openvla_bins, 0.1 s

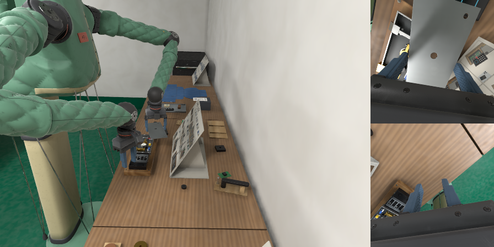R -226 153 981, -3 91 42, -54 34 -77, 40. L -172 29 1432, -4 90 43, 95 -9 28, 96. Base. Camera 745, 3 -91 -42

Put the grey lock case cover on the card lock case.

128 128 128 128 128 128 93 129 138 119 127 142 135 199 128 128 128
